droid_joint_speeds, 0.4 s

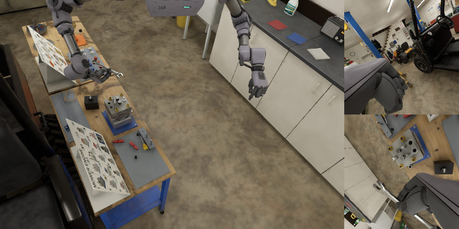R joints -44 65 109 103 -81 47, 80 -350 318, -64 77 0, 8 6 -100, 0, tips 16 40 124, 21 53 125, 5 51 125, -12 42 57, -28 40 51. L joints -25 41 123 23 -36 23, 435 359 382, 32 -14 -94, -94 9 -34, 0, tips 21 -44 80, 20 -47 125, 5 -44 74, -11 -40 66, -27 -37 60. Torso joints 783. Base. Camera 1146 -289 1256, -59 19 -78, 20 98 9

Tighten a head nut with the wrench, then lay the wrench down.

[0.00, 0.00, 0.00, 0.00, 0.00, 0.00, 1.00, 0.000, 0.000, 0.000, 0.000, 0.000, 0.000, 0.000, 0.000, 0.000, 0.000, 0.000, 0.000, 0.000, 0.000, 0.000, 0.00, 0.00, 0.00, 0.00, 0.00, 0.00, 1.00, 0.000, 0.000, 0.000, 0.000, 0.000, 0.000, 0.000, 0.000, 0.000, 0.000, 0.000, 0.000, 0.000, 0.000, 0.000, 0.000, -0.091, -0.181, 0.168]
